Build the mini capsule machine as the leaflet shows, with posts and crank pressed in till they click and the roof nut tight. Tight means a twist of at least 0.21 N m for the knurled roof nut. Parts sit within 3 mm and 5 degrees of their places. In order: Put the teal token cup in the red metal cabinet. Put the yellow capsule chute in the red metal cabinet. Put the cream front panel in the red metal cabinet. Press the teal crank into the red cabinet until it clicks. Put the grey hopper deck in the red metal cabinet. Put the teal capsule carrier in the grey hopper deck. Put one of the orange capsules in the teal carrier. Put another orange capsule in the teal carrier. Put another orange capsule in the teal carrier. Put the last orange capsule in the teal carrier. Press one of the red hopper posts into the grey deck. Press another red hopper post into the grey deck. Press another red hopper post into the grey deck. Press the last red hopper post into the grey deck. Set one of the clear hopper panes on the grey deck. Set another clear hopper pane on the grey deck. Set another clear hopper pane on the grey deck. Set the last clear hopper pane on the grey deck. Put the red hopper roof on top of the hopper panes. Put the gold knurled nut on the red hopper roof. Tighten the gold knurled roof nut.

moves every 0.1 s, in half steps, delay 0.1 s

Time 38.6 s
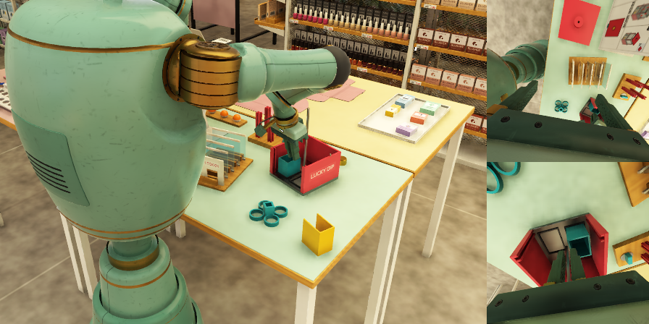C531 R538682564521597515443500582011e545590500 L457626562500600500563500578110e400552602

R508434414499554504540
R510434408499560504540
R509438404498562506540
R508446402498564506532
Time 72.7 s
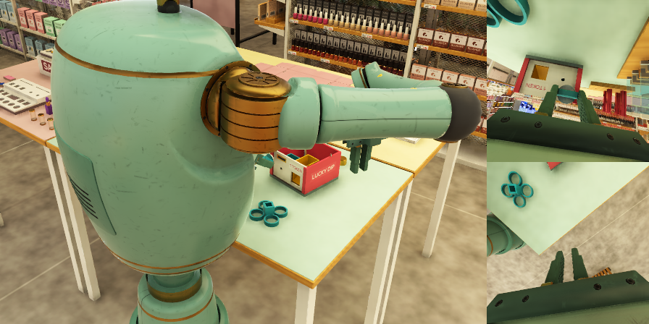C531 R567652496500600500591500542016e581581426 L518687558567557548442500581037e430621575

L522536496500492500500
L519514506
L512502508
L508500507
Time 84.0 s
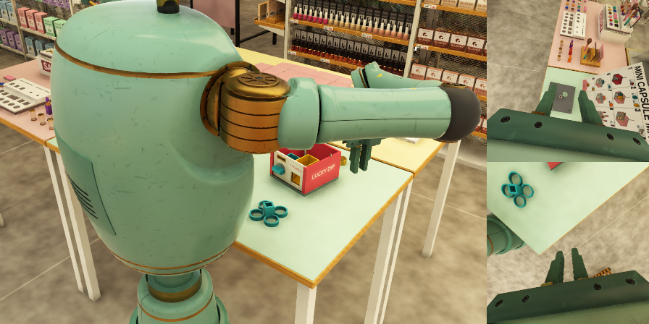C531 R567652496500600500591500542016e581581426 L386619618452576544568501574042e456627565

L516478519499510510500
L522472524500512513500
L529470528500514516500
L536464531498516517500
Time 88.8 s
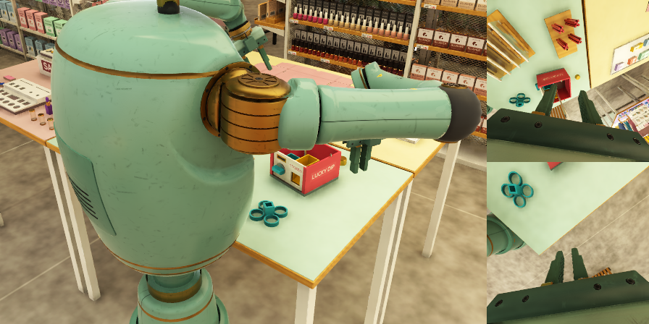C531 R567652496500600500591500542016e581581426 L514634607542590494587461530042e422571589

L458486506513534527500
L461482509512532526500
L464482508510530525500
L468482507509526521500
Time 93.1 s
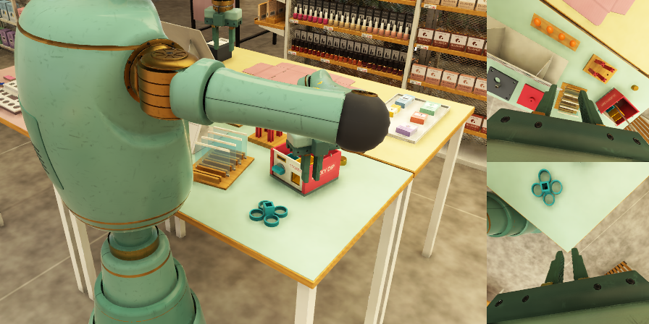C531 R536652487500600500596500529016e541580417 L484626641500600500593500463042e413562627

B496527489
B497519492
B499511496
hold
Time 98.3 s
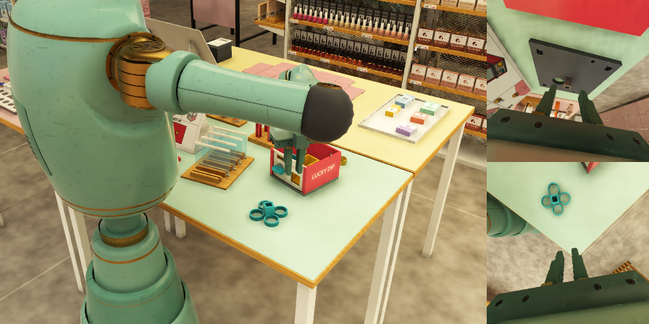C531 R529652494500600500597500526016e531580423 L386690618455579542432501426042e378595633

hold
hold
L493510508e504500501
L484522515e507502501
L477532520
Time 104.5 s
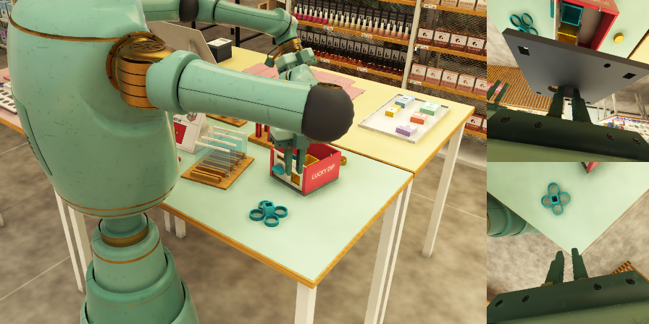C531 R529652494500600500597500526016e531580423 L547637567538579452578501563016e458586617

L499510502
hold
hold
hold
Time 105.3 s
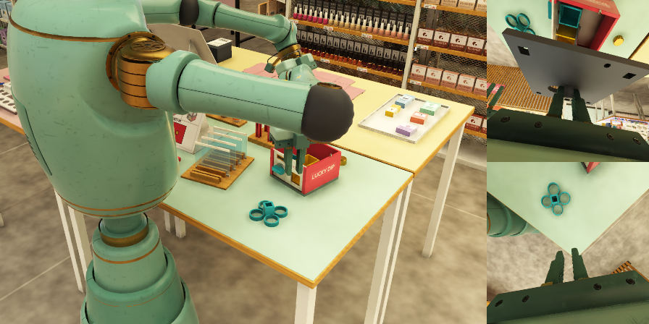C531 R529652494500600500597500526016e530580423 L547641567539579453577501564016e458587617

L499508502
L499506502
hold
hold
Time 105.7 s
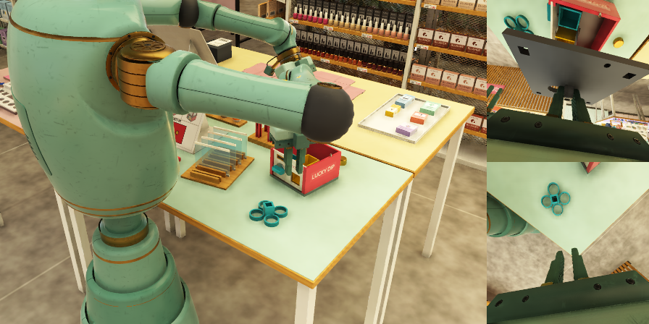C531 R529652494500600500597500526016e530580423 L547643567539579453577501564016e458589617

hold
L498502499
L500508500
L500510500
L500510497
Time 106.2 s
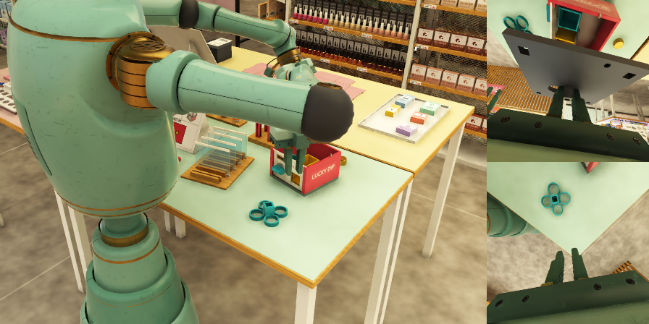C531 R529652494500600500597500526016e530580423 L547644568539579453577501564016e458590616

L498510499
L500508500
hold
hold
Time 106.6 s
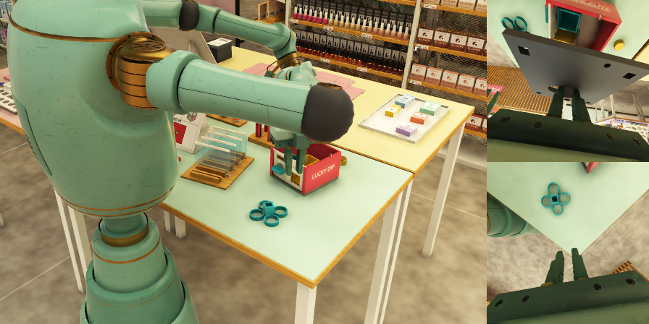C531 R529652494500600500597500526016e530580423 L548646567539579453577501564016e458591616

L498498499
hold
L498500499
L497514500
L497532500
L500548500
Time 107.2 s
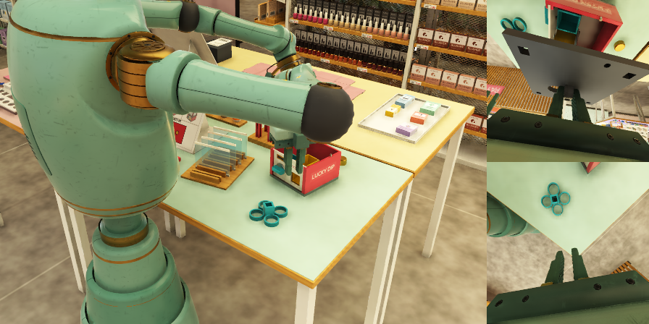C531 R529652494500600500597500526016e530580423 L547649567539579453577501564016e458592616

L500558500500500497500
L499564502
L499562502e502530483
L497560500e506530481
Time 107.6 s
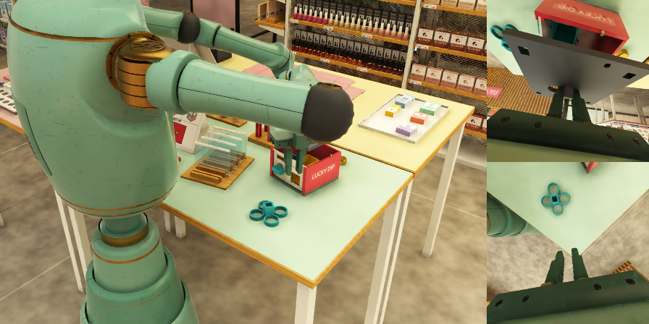C531 R529652494500600500597500526016e530580423 L547662567539579452577500564016e458600613

L497558500e504534480
L497546500e504528483
L499526502
L498518499
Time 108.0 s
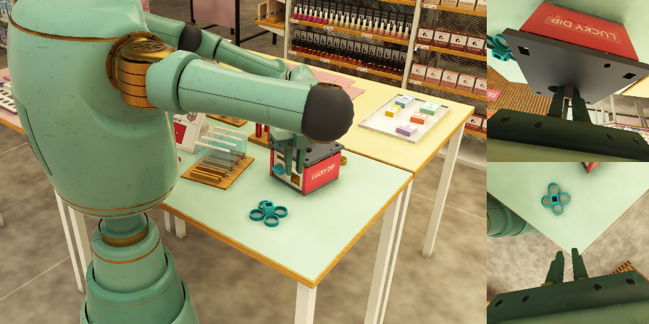C531 R529652494500600500597500526016e530580423 L547674568539579452577500564016e459606608

L500512500
L500506500
hold
hold
L499506502502500501514
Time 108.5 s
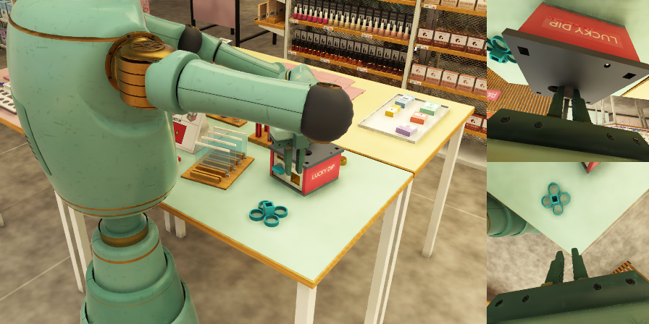C531 R529652494500600500597500526016e530580423 L547675567539578452577500564016e459608607

L499506502502500501512
hold
L498502499
R499500502500500500533 L497500500
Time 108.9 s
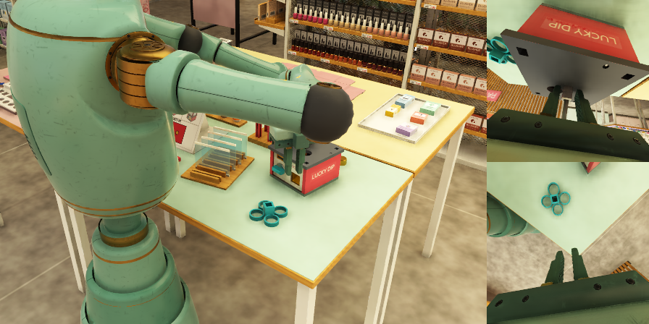C531 R529652494500600500597500526016e530580423 L547676568539579453577500564028e459608607

R496506507496500499500 L492488506
R493516518491502498500 L483472517
R487534539481502494500 L470456532
R480550557472502492500 L458446543
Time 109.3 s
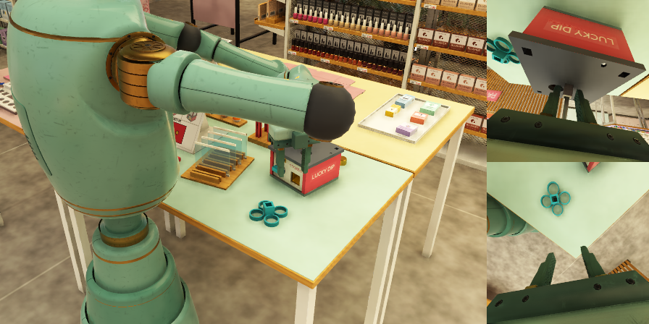C531 R528654496501600497597500525049e532580427 L546673569539579453577500564028e457606610

R475558568470502492500 L443444551
R472558569468504491500 L430446556e430460569
R472560569468504491500 L421446558e423460565
R474560570467504493500 L419444560e418464556
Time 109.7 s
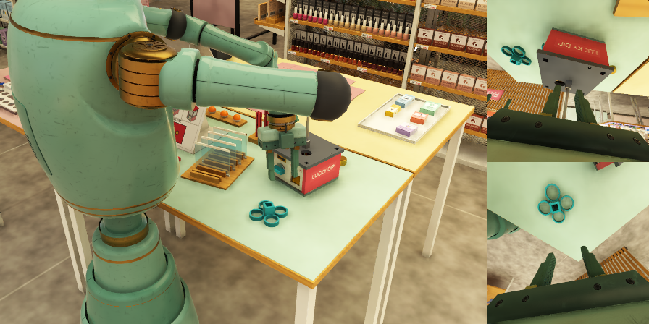C531 R523666509506597474597500523049e536586458 L534661580540579453577499564028e445598624

R473562572467502493500 L422446560e414464547
R472560569470502492500 L423448558
R477558554474502493500 L422448560
R486550535481502494500 L421446558
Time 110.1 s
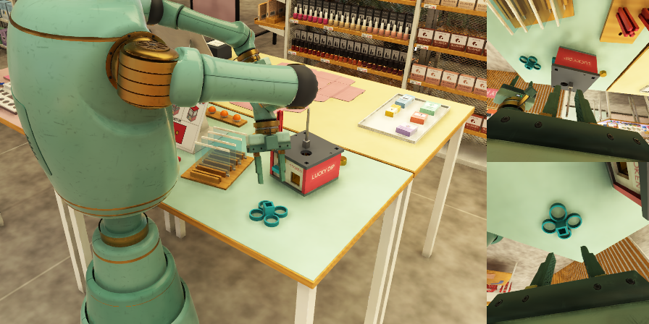C531 R518680524509586451598501520049e524596490 L517650593540579453577499564028e427590635

R492538512490500497500 L421446558
R498524496 L423446558
R502514491 L429448555
R504508493 L434454549
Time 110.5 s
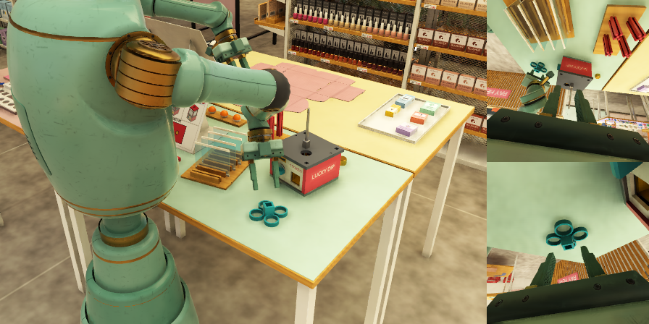C531 R515688529511581442598500520049e514603500 L500639606540579453577499564028e407584639

L450466536
L468478525
L485488511
hold
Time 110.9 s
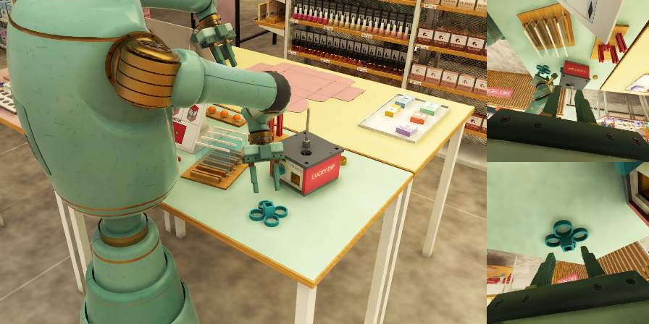C531 R516689528511581443598500520049e514604500 L489631614539579453577500564028e396581639

hold
hold
R499510492
R500524482498500499500
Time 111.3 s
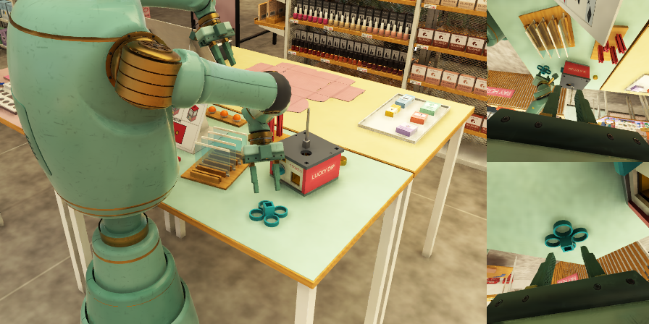C531 R516689528511581443598500520049e515604500 L489631615539579453577500564028e395580639

R502534473
R505538470
R504532474
R503522481
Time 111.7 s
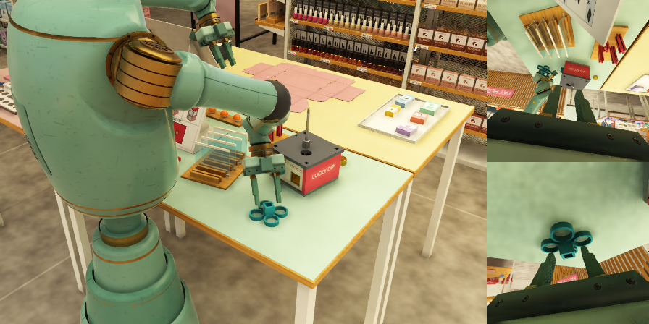C531 R517697522512581442598500520049e514608497 L489631615539579453577500564028e395580639

R501512490
hold
hold
R500498500500500500460
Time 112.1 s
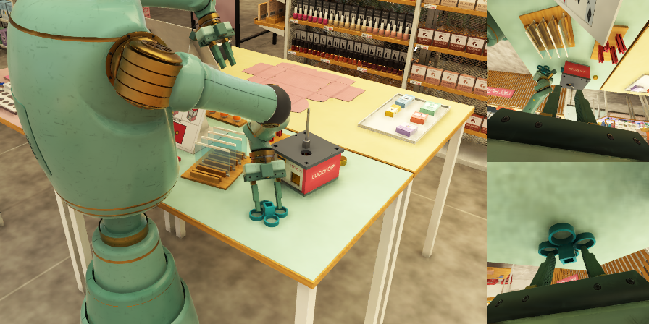C531 R517699520512581442598500520049e514610496 L489631615539579453577500564028e395580639

R500498500500500500460
R500498500500500500460
R498500499500500500490
R498498499500500500490
R500488500500500500490
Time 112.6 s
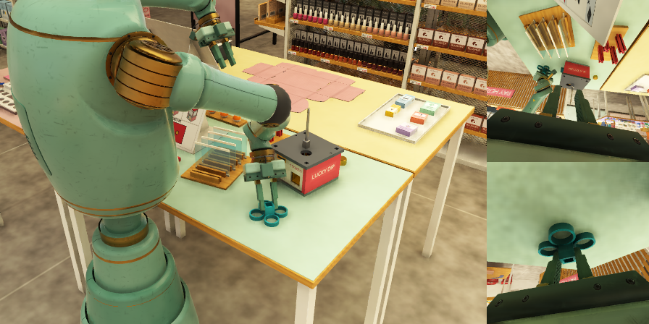C531 R517699520512581442598500520026e514610496 L489631615539579453577500564028e395580639

R500478500
R498474499
R500476497
R498484499
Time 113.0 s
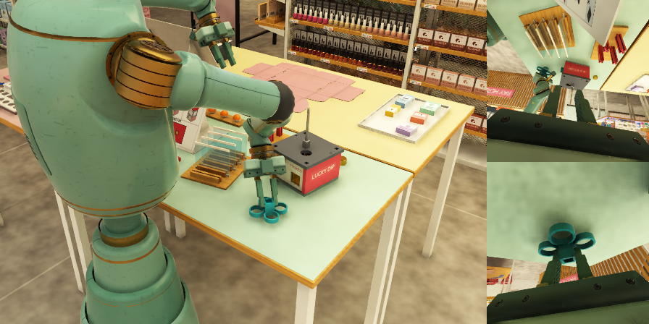C531 R517695520512581442598500520026e516607495 L489631615539579453577500564028e395580639

R500494500
hold
hold
hold
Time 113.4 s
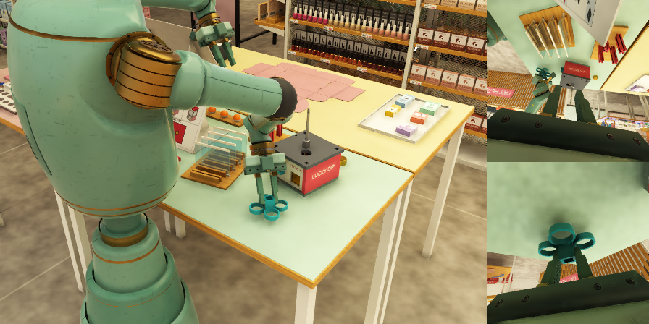C531 R517694520512581442598500520026e517606495 L489631615539579453577500564028e395580639

hold
R503482505500492500500
R510460513500482500500
R519432524500470500500
R528410532500458500500
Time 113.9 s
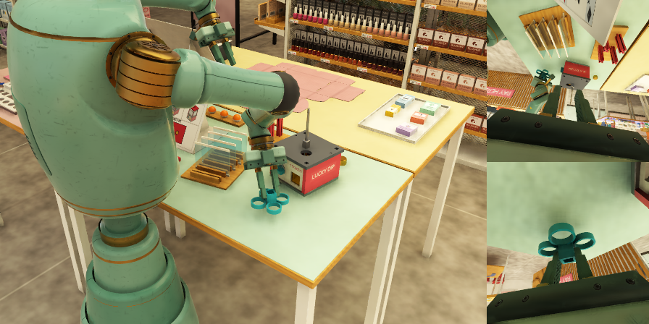C531 R518688522517581444596500529026e518602495 L489631615539579453577500564028e395580639

R530398536500452500500e516416512
R528396538497450500500e512416508
R528396538497450500500
R530396542498450499500
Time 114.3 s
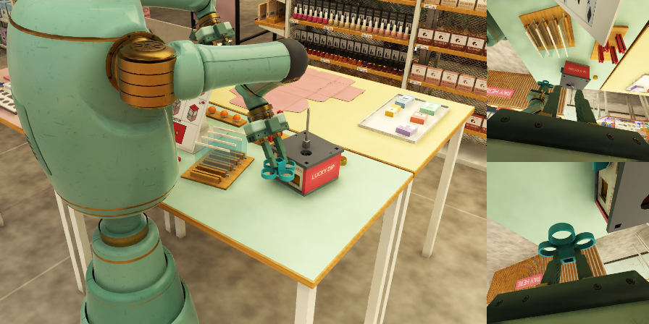C531 R525666530536581453579500561026e522585498 L489631615539579453577500564028e395580639

R532398543500448500500
R530400545500446500500
R532410549500440500500
R534424556500434500500
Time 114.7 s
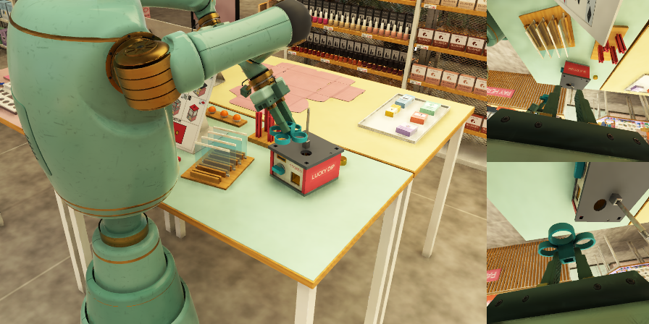C531 R532644540552581472548500588026e522565497 L489631615539579453577500564028e395581639

R534442558500434500500
R534458558500432500500e511478472
R533478557501432498500e516494469
R530490557501430498500e520508467
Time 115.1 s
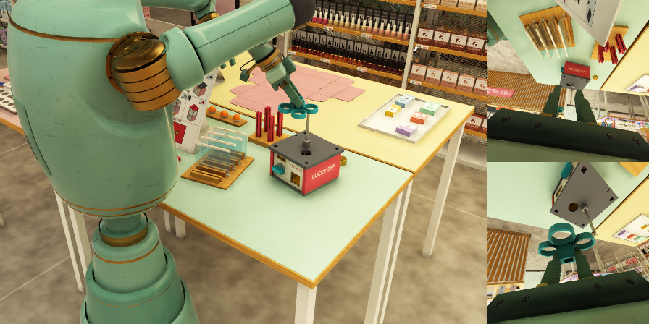C531 R539633553559581500499501600026e523555492 L489631615539579453577500564028e395580639

R528496556500432500500
R530500555502434501500
R525508548502442501500
R518516537503454500500
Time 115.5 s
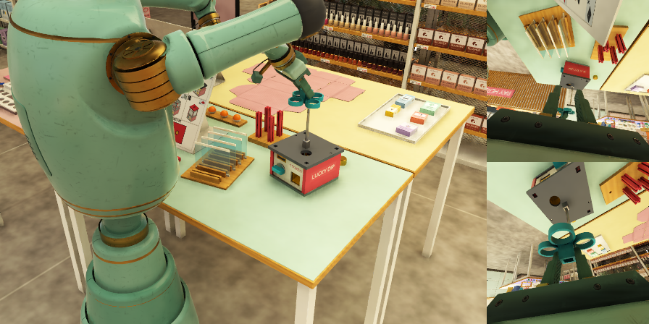C531 R545632565552581528451501587026e527557485 L489631615539579453577500564028e395581639

R510524519503474500500
R503532505502488501500
R502530501
R500528500
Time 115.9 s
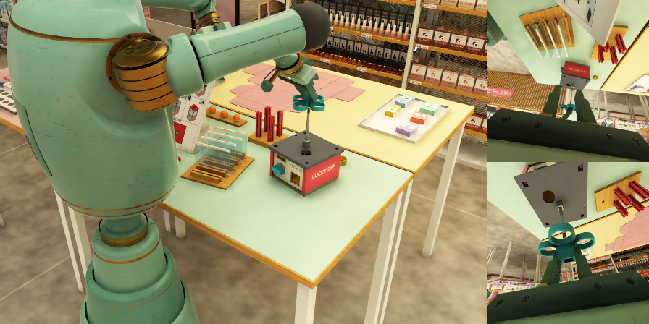C531 R547638569545581538436500577026e530563483 L489631615539579453577500564028e395581639

R498536499
R498548499
R498558499
R498562499
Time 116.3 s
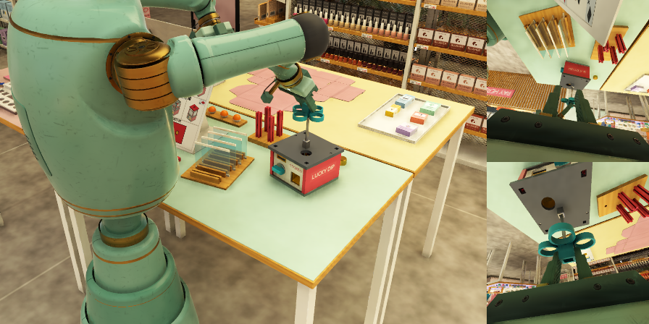C531 R548647569545581538436500577026e530568484 L489631615539579453577500564028e395581639

R498564499
R498560499
R498546499
R498530499
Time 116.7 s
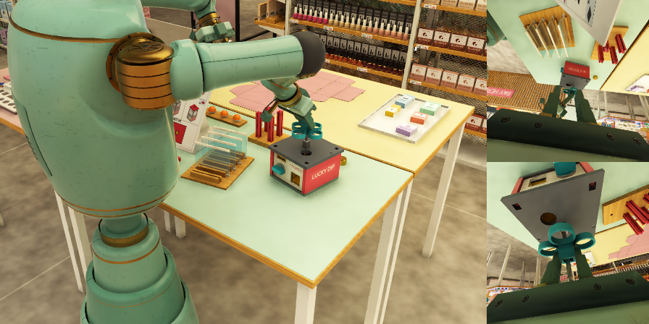C531 R547660569545581537436500577026e529578487 L489631615539579453577500564028e395581639

R498516499
R498508499
hold
hold
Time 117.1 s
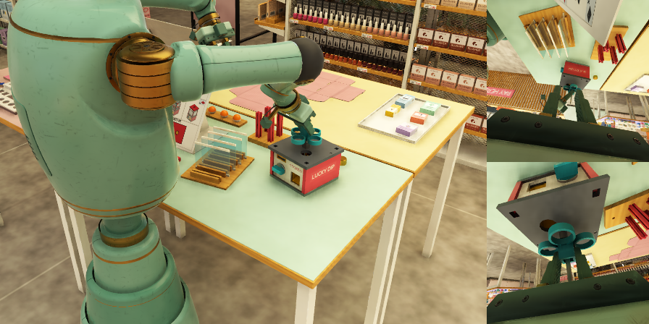C531 R547664569545581538436500577026e529581487 L489631615539579453577500564028e395581639

hold
R501506498
R501512498
R500514497
R500512497501500498500
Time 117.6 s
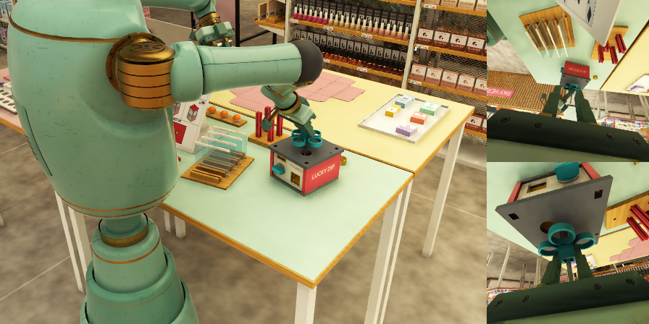C531 R548666569545581538436500577026e528582488 L489631615539579453577500564028e395581639

hold
R498502499
hold
hold
R500504500
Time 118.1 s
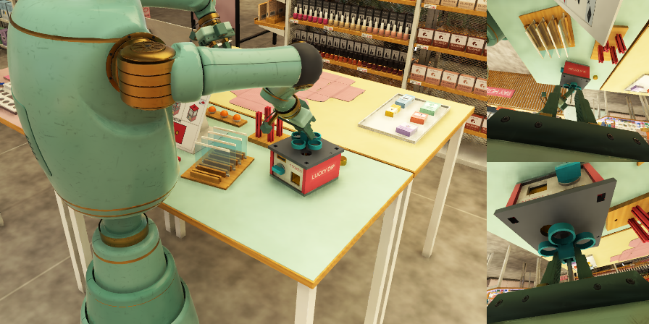C531 R548667569546580538436500577026e528584487 L489631615539579453577500564028e395581639

R500510500
R500514500
R500516500
R498514499
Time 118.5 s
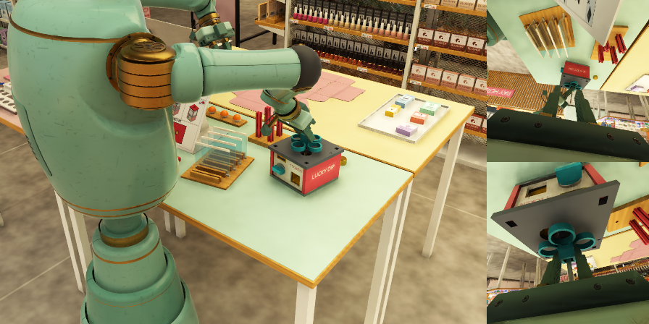C531 R548670569546580538436500577026e528585488 L489631615539579453577500564028e395581639

R500512497
hold
hold
hold
R500502500500500500514
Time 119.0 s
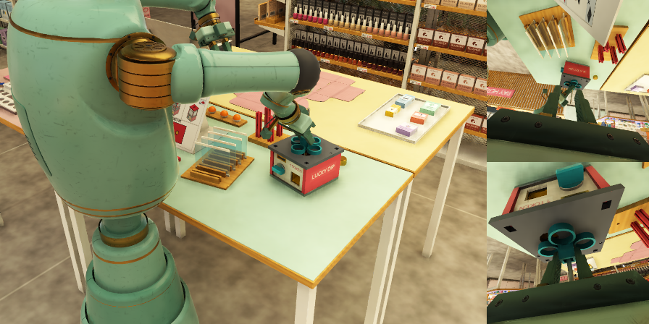C531 R548672569546580538436500577026e527587488 L489631615539579453577500564028e395581639

R500502500500500500511
hold
hold
R494490495
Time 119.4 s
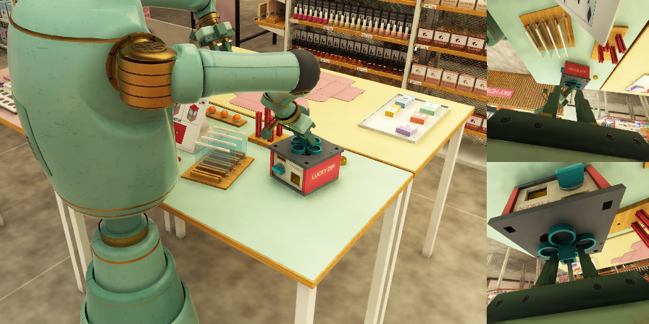C531 R548672569546580538436500577037e527587488 L489631615539579453577500564028e395581639

R486478488
R480464477
R473454461
R473454440499502502500
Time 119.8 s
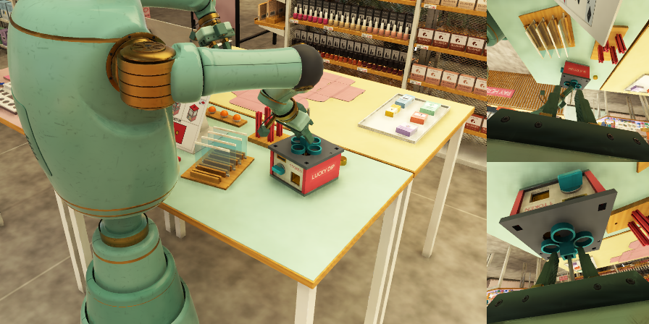C531 R545668566546580538436500577037e529583486 L489631615539579453577500564028e395581639

R475460418497506503500
R488468410492518509500
R502474415486534519500
R515480431482544530500
